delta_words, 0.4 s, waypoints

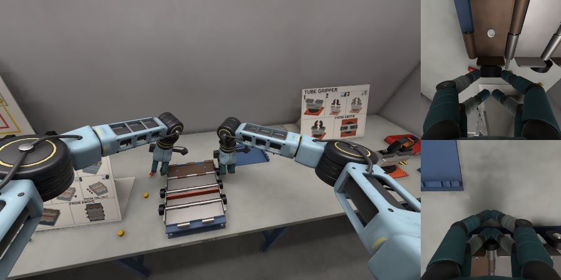R 64 529 405, 0 100 0, 16 0 -99, 0, tips 19 -5 130, 19 6 131, -19 6 131, -19 -5 131. L -213 495 390, -37 93 -7, 17 0 -99, 30, tips 18 23 131, 19 -23 131, -19 -9 127, -19 10 128. Base. Camera 591, 0 66 75, 100 0 0

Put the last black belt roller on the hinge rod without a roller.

R left 2 tipaway 0t500507497i500488494m500488494r500512494 L left 3 down 12 tipright 2 close 15t500491498i499515496m500500500r500499500 B500500500
